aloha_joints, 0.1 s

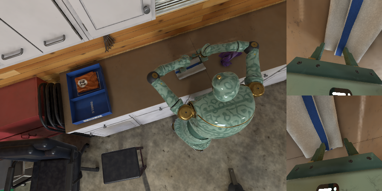R joints 109 29 -97 104 111 -95 9, 532 -92 37, 24 3 -97, 96 10 24, 60. L joints 117 29 -107 111 112 -91 25, 503 103 33, 24 3 -97, -97 -9 -25, 60. Torso joints 253. Base. Camera -65 461 1246, 33 1 -94, -28 -95 -11
[2.041, 0.499, -1.872, 1.934, 1.949, -1.582, 0.434, 0.55, 1.899, 0.507, -1.701, 1.819, 1.930, -1.654, 0.160, 0.55, 0.253, 0.000, 0.000, 0.000]

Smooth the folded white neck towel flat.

[2.035, 0.494, -1.862, 1.886, 1.992, -1.591, 0.388, 0.55, 1.902, 0.485, -1.699, 1.762, 1.975, -1.674, 0.126, 0.55, 0.252, 0.000, 0.000, 0.000]
